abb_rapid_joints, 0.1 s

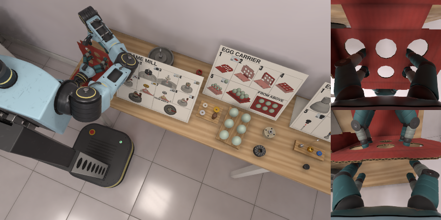R joints 57 9 -68 74 54 -95 -20, 488 -7 147, -1 -1 -100, 22 98 -1, 100, tips 19 -58 131, 19 58 131, -19 58 131, -19 -58 131. L joints 13 20 -78 86 -77 -61 20, 443 3 92, 98 -19 -9, 19 98 0, 73, tips 19 44 131, 19 -45 132, -19 -46 132, -19 46 132. Torso joints 863. Base. Camera -103 -567 1235, 31 10 -95, 32 -95 0
T_ROB_R: MoveAbsJ [57.1,8.6,-68.3,74.3,54.4,-95.2,-19.7], vmax, fine, tool0;
T_ROB_R: g_MoveTo 99.9;
T_ROB_R: Set_thumb [19.0,-58.2,130.7];
T_ROB_R: Set_index [18.6,57.9,131.1];
T_ROB_R: Set_middle [-18.6,58.0,130.9];
T_ROB_R: Set_ring [-18.6,-57.7,130.9];
T_ROB_L: MoveAbsJ [12.7,20.3,-78.4,86.5,-77.5,-61.4,19.9], vmax, fine, tool0;
T_ROB_L: g_MoveTo 72.6;
T_ROB_L: Set_thumb [19.3,44.1,131.1];
T_ROB_L: Set_index [18.6,-44.7,131.5];
T_ROB_L: Set_middle [-18.6,-46.1,131.5];
T_ROB_L: Set_ring [-18.6,46.1,131.5];
Set_torso [862.6];
Set_base [0.0,0.0,0.0];

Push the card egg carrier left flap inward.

T_ROB_R: MoveAbsJ [59.5,2.7,-69.8,66.5,55.3,-93.2,-29.7], vmax, fine, tool0;
T_ROB_R: g_MoveTo 100.1;
T_ROB_R: Set_index [18.6,58.1,131.0];
T_ROB_R: Set_middle [-18.6,58.1,131.2];
T_ROB_R: Set_ring [-18.6,-57.7,130.8];
T_ROB_L: MoveAbsJ [12.8,20.3,-78.5,86.2,-77.7,-61.4,20.0], vmax, fine, tool0;
T_ROB_L: g_MoveTo 57.5;
T_ROB_L: Set_thumb [16.7,20.1,129.1];
T_ROB_L: Set_index [28.6,-6.6,124.5];
T_ROB_L: Set_middle [-9.6,-5.1,123.5];
T_ROB_L: Set_ring [-8.6,6.1,123.5];
Set_base [0.1,0.0,0.0];
